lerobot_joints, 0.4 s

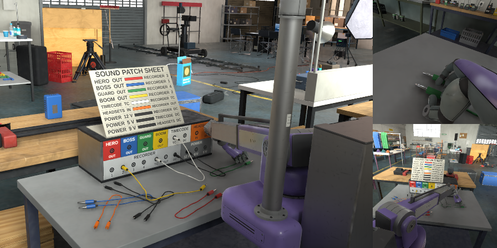R joints 17 77 318 -42 -96 157, 724 -372 10, 16 -46 -88, -95 -32 0, 9, tips 18 28 104, 17 68 105, 6 36 87, -8 31 79, -18 32 70. Torso joints 654. Base. Camera -752 900 751, 81 -52 -28, -53 -85 4
{"j1.pos": 17.4, "j2.pos": 77.4, "j3.pos": 318.0, "j4.pos": -41.7, "j5.pos": -95.7, "j6.pos": 156.6, "grip.pos": 10, "thumb_x.pos": 17.8, "thumb_y.pos": 27.9, "thumb_z.pos": 103.9, "index_x.pos": 17.5, "index_y.pos": 67.7, "index_z.pos": 105.3, "middle_x.pos": 6.2, "middle_y.pos": 36.3, "middle_z.pos": 86.7, "ring_x.pos": -8.3, "ring_y.pos": 31.5, "ring_z.pos": 78.6, "little_x.pos": -18.1, "little_y.pos": 32.4, "little_z.pos": 70.3, "t1.pos": 654.5, "forward.pos": 0.0, "left.pos": 0.0, "turn_left.pos": 0.0}

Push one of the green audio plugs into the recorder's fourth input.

{"j1.pos": 17.3, "j2.pos": 76.8, "j3.pos": 321.0, "j4.pos": -41.5, "j5.pos": -96.1, "j6.pos": 158.3, "grip.pos": 9, "thumb_x.pos": 17.1, "thumb_y.pos": 27.1, "thumb_z.pos": 103.8, "index_x.pos": 16.8, "index_y.pos": 67.3, "index_z.pos": 105.0, "middle_x.pos": 6.1, "middle_y.pos": 36.3, "middle_z.pos": 86.9, "ring_x.pos": -8.3, "ring_y.pos": 31.4, "ring_z.pos": 78.4, "little_x.pos": -17.9, "little_y.pos": 32.9, "little_z.pos": 70.7, "t1.pos": 654.5, "forward.pos": -0.1, "left.pos": 0.0, "turn_left.pos": 0.0}
